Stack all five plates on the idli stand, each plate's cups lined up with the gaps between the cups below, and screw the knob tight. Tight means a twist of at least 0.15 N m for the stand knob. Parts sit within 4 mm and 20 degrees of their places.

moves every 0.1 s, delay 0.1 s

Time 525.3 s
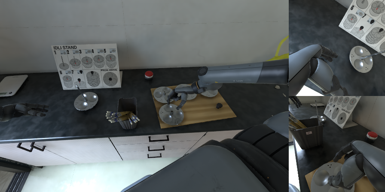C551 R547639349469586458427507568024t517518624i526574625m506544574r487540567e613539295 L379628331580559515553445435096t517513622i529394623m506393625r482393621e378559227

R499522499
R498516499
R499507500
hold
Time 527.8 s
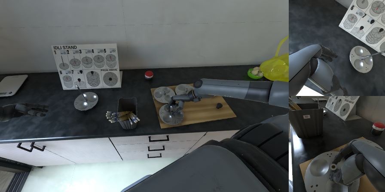C551 R548654349471586458426507567008t517529624i525563625m506544574r487540567e616559293 L379628331580559515552445435096t517513622i529394623m506393625r482393621e378559227

Rt500505500i500495500
Rt500504499i500496499
Rt501510497i499490496m500499498r500500498
Rt502517494i499484493m500500497r500500497
Rt502518494i499483493
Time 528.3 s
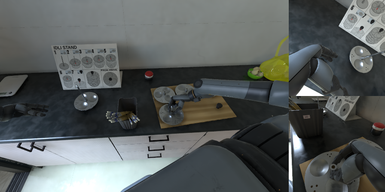C551 R548654349471586458426508567004t517532624i525560625m506544574r487540566e616559293 L379628331580559515552445435096t517513622i529394623m506393625r482393621e378559227

Rt503519494i499482493m500500497r500500497
Rt501510496i499491496m500500497r500500497
Rm500500497r500500497
Rt500497502i500504503m500500505r500500504
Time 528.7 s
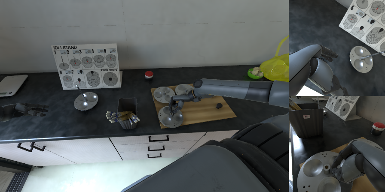C551 R548654349471586458426507567000t517542621i524551622m506544570r487541562e616559293 L379628331580559515552445435096t517513622i529394623m506393625r482393621e378559227

hold
Rt501498502i500502502
Rt501502501i500497501
hold
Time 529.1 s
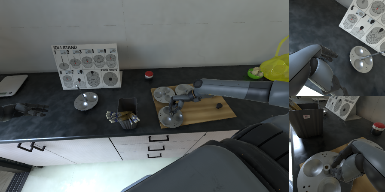C551 R548654349471586458426507567000t517539623i524554625m506544574r487540566e616559293 L379628331580559515552445435096t517513622i529394623m506393625r482393621e378559227

Rt500494501i501505500
Rt500488500i501511500
Rt500483500i502517500
Rt500485500i502516500
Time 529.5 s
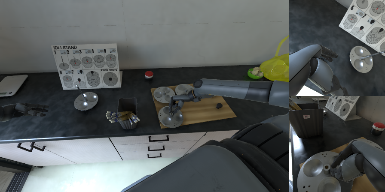C551 R548654349471586458426507567000t517537624i524554625m506544575r487541566e616559293 L379628331580559515552445435096t517513622i529394623m506393625r482393621e378559227

hold
hold
hold
hold
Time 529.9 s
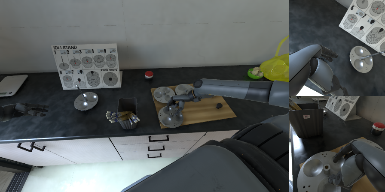C551 R548654349471586458426507567022t517520624i526573625m506544575r487541566e616559293 L379628331580559515552445435096t517513622i529394623m506393625r482393621e378559227

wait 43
R499500498
R499500496
R499500494
R498499494
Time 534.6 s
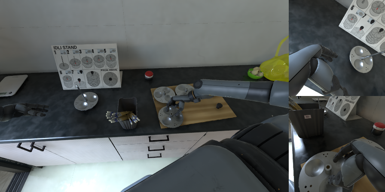C551 R548654348471586458426507567022t517520624i526573625m506544575r487541566e616558293 L379628331580559515552445435096t517513622i529394623m506393625r482393621e378559227

R498499494
R498500493
R498500494
R499500496
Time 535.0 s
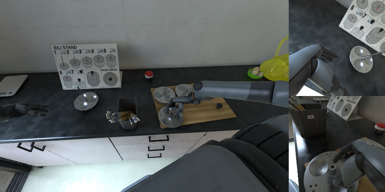C551 R547654345471586458426508567022t517520624i526573625m506544575r487541566e616557292 L379628331580559515552445435096t517513622i529394623m506393625r482393621e378559227

hold
hold
Rt500504500i500498500
Rt500508500i499494500
hold
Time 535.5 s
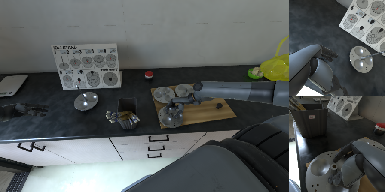C551 R547654344471586458426507567020t517522624i526572625m506544575r487541566e616556292 L379628331580559515552445435096t517513622i529394623m506393625r482393621e378559227

Rt500506500i499494500
Rt500505500i499494500
Rt500505500i499494500
Rt500505500i499493500
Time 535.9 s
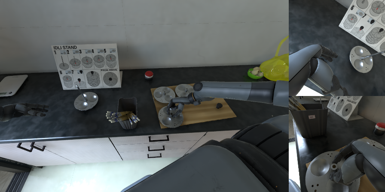C551 R547654344471586458426507567008t517530624i525564625m506544575r487541566e616556292 L379628331580559515552445435096t517513622i529394623m506393625r482393621e378559227

Rt500506499i500498499
Rt500503499i499495499
Rt501507498i500492497m500500498r500500499
Rt501510497i499488496m500500497r500500497
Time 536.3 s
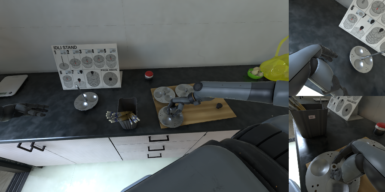C551 R547654344471586458426507567004t517532624i525562626m506544575r487541566e616556292 L379628331580559515552445435096t517513622i529394623m506393625r482393621e378559227

hold
Rt502511497i499489497m500500497r500500497
Ri499489496m500500497r500500497
Rm500500497
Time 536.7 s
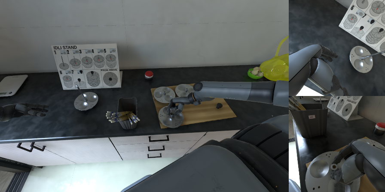C551 R547654344471586458426508567003t516533624i525561625m506544571r487541563e616556292 L379628331580559515552445435096t517513622i529394623m506393625r482393621e378559227

Rm500500497r500500497
R499495500
R499488500m500500497r500501497
R500479500
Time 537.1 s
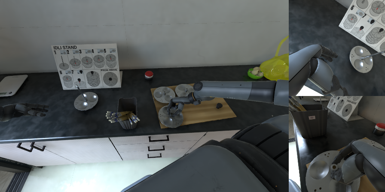C551 R546653344471586458426508567003t515533624i525560625m506544568r487541559e616555292 L379628330580559515552445435096t517513622i529394623m506393625r482393621e378559227

R499472501500501500500m500500497r500501498
R495468504500503500500
R488465509500505500500
R479466515499506500500
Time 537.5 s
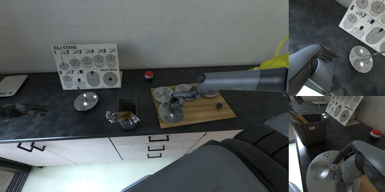C551 R545641346470586460428507569003t515533624i525560625m506544564r487542557e615543293 L379628331580559515552445435096t517513622i529394623m506393625r482393621e378559227

R471467521499506500500
R467469526500506501500t504511497i499490497m500501499r500501499
R465471527500506501500
R463474526500507500500
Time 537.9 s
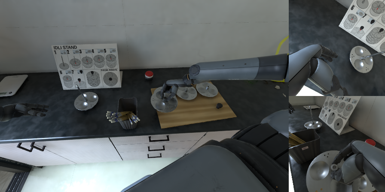C551 R533627355466586462434508575003t515533624i525560625m506545564r486542557e613538296 L379628331580559515552445435096t517513622i529394623m506393625r482393621e378559227

R461477524500507500500
R461479520500507501500
R462481518501508501500
R462482515501508500500
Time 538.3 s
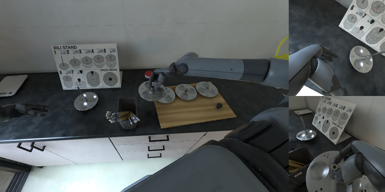C551 R516617365463586465442508581003t516533623i525560625m506545563r486543556e611550302 L379628330580559515553445435096t517513622i529394623m506393625r482393621e378559227

R460482514500508500500
R458483513500508500500
R456484513501508501500
R454486511501508501500
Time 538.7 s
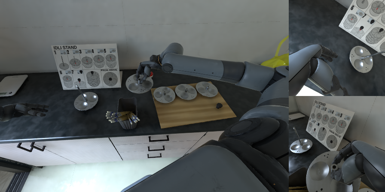C551 R498610371459586469452508587003t516533623i525560625m506545563r486543556e604562311 L379628331580559515553445435096t517513622i529394623m506393625r482393621e378559227

R453489509500508500500
R453492507500508500500
R455494505501507500500
R456497502501506500500t505510497i499489496
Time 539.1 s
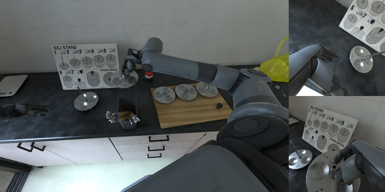C551 R478605375456586474462508592003t516533623i525560625m506545563r486543556e589573321 L379628330580559515553445435096t517513622i529394623m506393625r482393621e378559227

R455500500500505501500
R454501498500503501500
R454500497500503500500
R453500496500503500500e458504510
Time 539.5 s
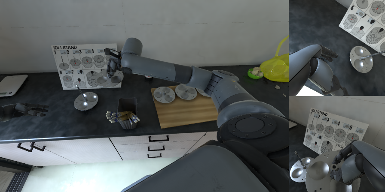C551 R458605375454586477467508594003t517533624i525560625m506545563r486543556e571579328 L379628330580559515553445435096t517513622i529394623m506393625r482393621e378559227

R452501494501503500500
R452501494501503500500
R454501494500503500500
R455501494500503501500
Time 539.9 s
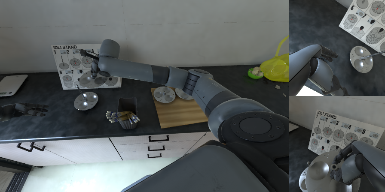C551 R437605373454586479472508596003t517533624i525560625m506545563r486543556e552580331 L379627331580559515553445435096t517513622i529394623m506393625r482393621e378559227

R457502495500503501500
R462505496500503500500e463495496
R469509496
R477511497t502510497
